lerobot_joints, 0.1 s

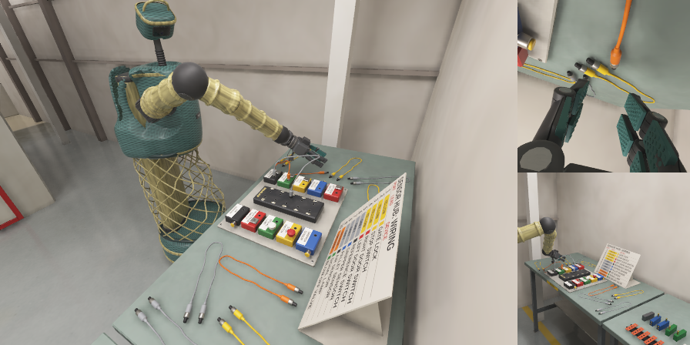R joints 120 40 34 108 22 41 114, 900 -268 945, 85 0 -53, 0 100 0, 49. Torso joints 636. Base. Camera 794 -1313 1510, -16 84 -52, 99 16 -5
{"j1.pos": 120.1, "j2.pos": 40.3, "j3.pos": 34.0, "j4.pos": 108.1, "j5.pos": 21.7, "j6.pos": 41.5, "j7.pos": 114.1, "grip.pos": 44, "t1.pos": 636.1, "forward.pos": 0.0, "left.pos": 0.0, "turn_left.pos": 0.0}

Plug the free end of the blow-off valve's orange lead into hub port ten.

{"j1.pos": 116.6, "j2.pos": 40.5, "j3.pos": 35.1, "j4.pos": 107.1, "j5.pos": 18.6, "j6.pos": 42.2, "j7.pos": 115.5, "grip.pos": 26, "t1.pos": 636.0, "forward.pos": 0.0, "left.pos": 0.0, "turn_left.pos": 0.0}
